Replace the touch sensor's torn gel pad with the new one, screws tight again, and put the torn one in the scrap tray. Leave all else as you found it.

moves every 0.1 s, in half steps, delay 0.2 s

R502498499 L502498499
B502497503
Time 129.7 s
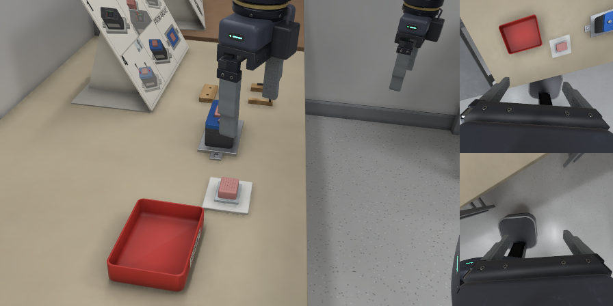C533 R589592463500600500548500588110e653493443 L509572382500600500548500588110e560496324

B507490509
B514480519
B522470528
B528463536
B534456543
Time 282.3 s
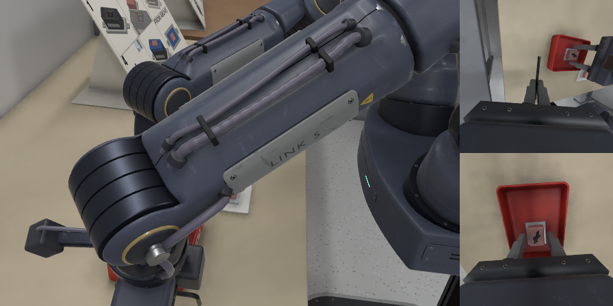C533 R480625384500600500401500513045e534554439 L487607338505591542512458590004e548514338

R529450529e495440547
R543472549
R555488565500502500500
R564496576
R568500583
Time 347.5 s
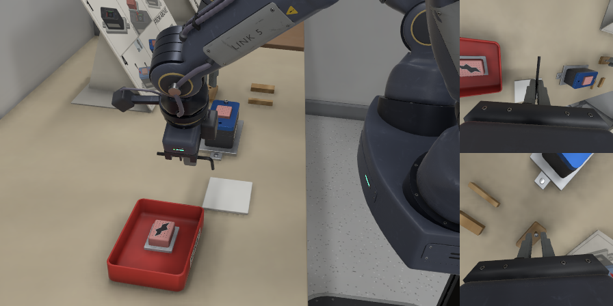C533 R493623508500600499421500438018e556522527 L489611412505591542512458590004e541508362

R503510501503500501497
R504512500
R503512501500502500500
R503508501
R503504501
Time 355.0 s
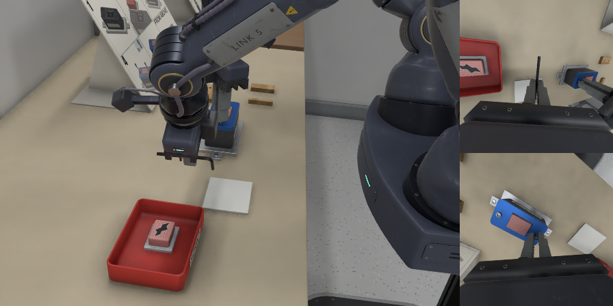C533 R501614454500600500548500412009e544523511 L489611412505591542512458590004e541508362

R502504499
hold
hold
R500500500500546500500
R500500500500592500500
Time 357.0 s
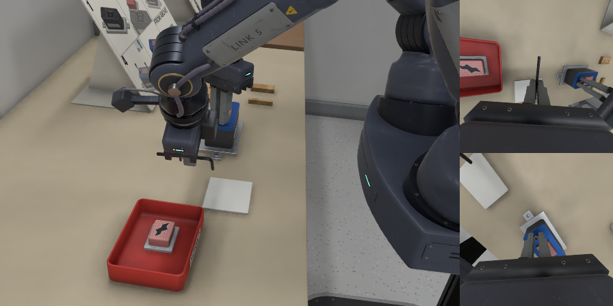C533 R501615454500600500427500569009e550508491 L489612412505591542512458590004e541508362

R503500501500612500500
R503500501500614500500
R503500501500612500500
R503500501500612500500e508496467
R503500501500614500500
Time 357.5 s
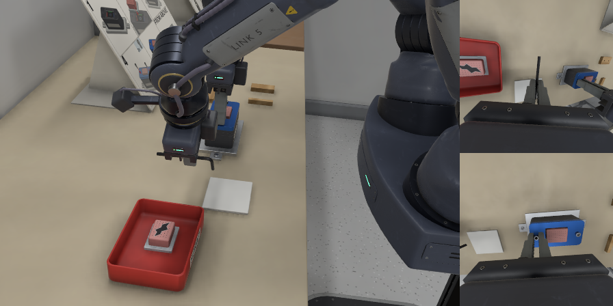C533 R501616454500600500523500597009e553505482 L489611412505591542512458590004e541508362

R504500500500612500500
R503498498500612500500
R502498499500612500500
R502498499500614500500
R502498499500614500500
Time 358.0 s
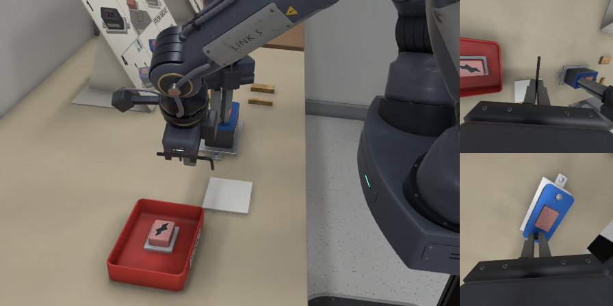C533 R501616454500600500595500531009e556504472 L489612412505591542512458590004e541508362

R502498499500612500500
R502498499500614500500
R502498499500606500500
R500498500500566500500
R500498500501524502500
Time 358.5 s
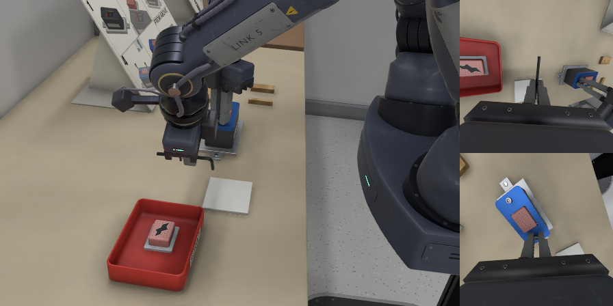C533 R501616454501600500574500433009e559504459 L489611412505591542512458590004e541508362

hold
hold
R500498500500498500506
hold
hold
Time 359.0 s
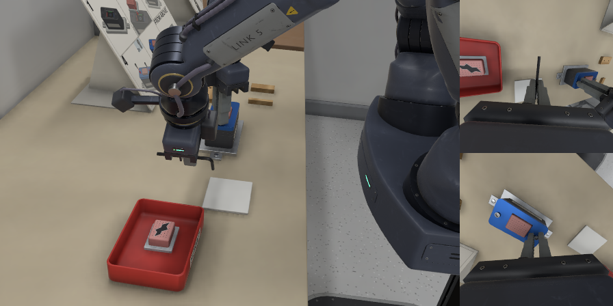C533 R501616454500600500551500414009e560505455 L489611412505591542512458590004e541508362

hold
hold
hold
R503500501498492501500
R503500501498456501500
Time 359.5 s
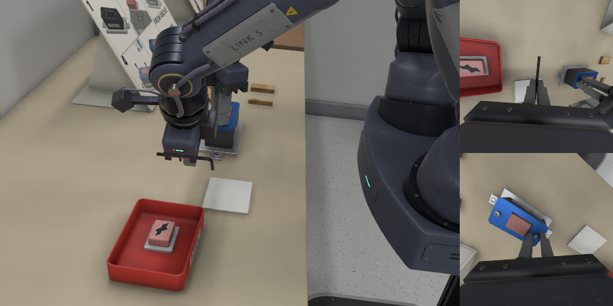C533 R501615453500600500551500414015e560505455 L489612412505591542512458590004e541508362

R504500502500416500500
R502498503500398500500
R501498502500396500500
R503498501500394500500
R503498501500394500500e487500549
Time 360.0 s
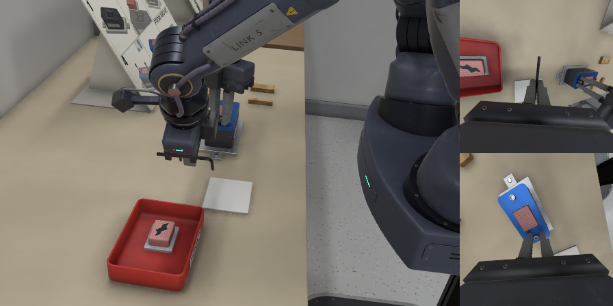C533 R501616454500600500591500458015e559504462 L489612412505591542512458590004e541508362

R503498501500392500500
R501498502500394500500
R503498501500394500500
R503498501500394500500
R503498501500394500500
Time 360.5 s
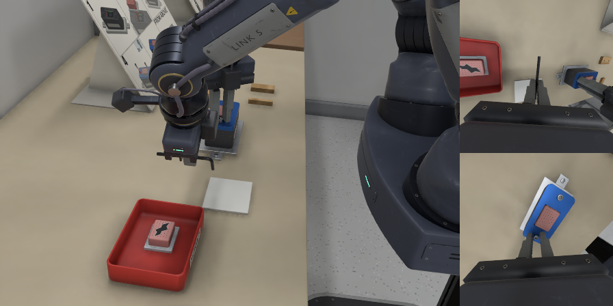C533 R501615454500600500586500552015e556504473 L489611412505591542512458590004e541508362

R503500501500394500500
R503500501500396500500
R503500501499394498500
R502498499499394498500
R500498500500392500500
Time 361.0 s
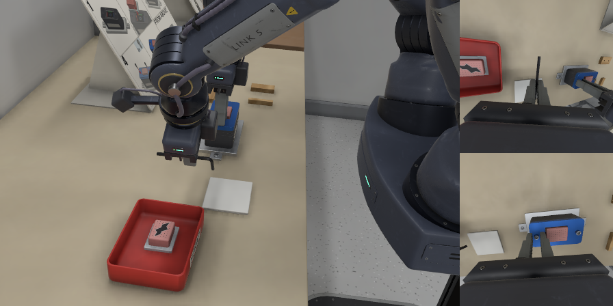C533 R501616454500600500506500600015e553506483 L489611412505591542512458590004e541508362

R503500501500396500500
R503500501500396500500
R503500501500392500500
R503498501500392500500
R503498501500394500500
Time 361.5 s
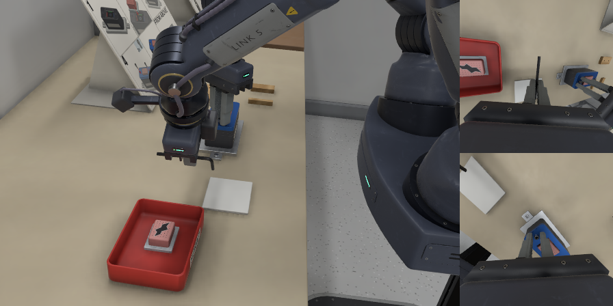C533 R501616454500600500420500560015e550509492 L489611412505591542512458590004e541508362

R503498501500396500500
R502498499498394501500
R502500499498394501500
R501500502500394500500
R501500502500396500500
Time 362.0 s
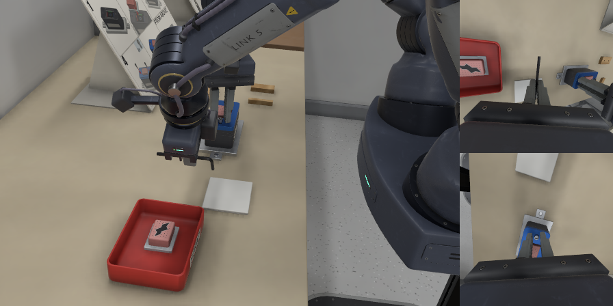C533 R501615453500600500406500467015e548513499 L489611412505591542512458590004e541508362

R500498500500392500500
R503498501500396500500
R503500501500396500500
R503500501500392500500e486530527
R502500499498394501500
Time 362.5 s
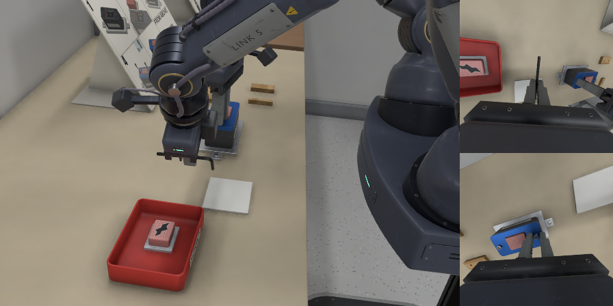C533 R501615454500600500474500404015e545518506 L489611412505591542512458590004e541508362

R503500501498400501500
R503500501500438500500
hold
hold
hold
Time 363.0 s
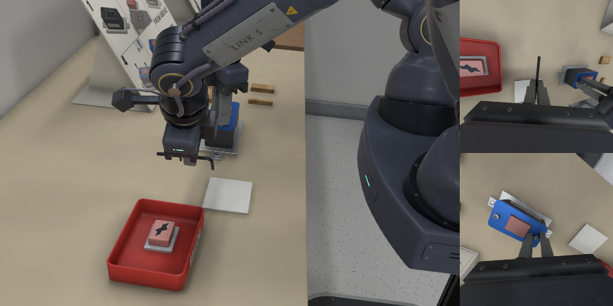C533 R501616454500600500548500412015e543524511 L489612412505591542512458590004e541508362

hold
R502498503501500502495
hold
R503498501500500500495
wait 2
R503498501500500500497
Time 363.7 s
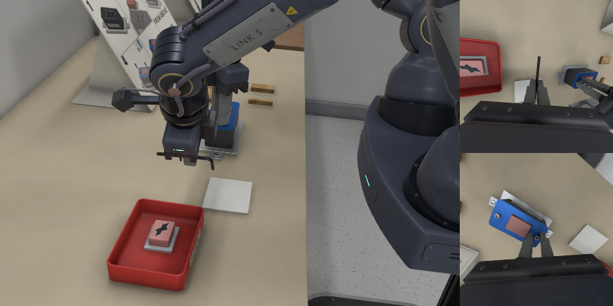C533 R501616454500600500548500412015e543524511 L489611412505591542512458590004e541508362

hold
hold
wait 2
R500498500500506500500
R500498500500546500500
R500498500498588501500
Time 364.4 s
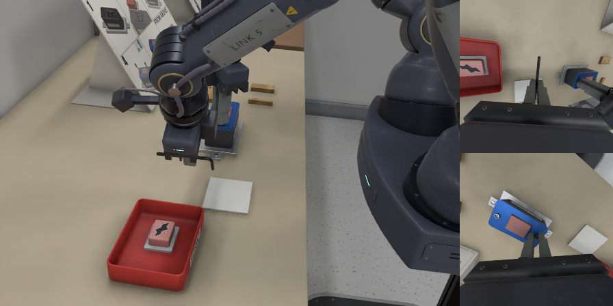C533 R501616454500600500548500412009e543524511 L489612412505591542512458590004e541508362

R501498502501608502500
R501498502501614502500
R501498502501614502500
R502498503500614500500
R502498503500614500500
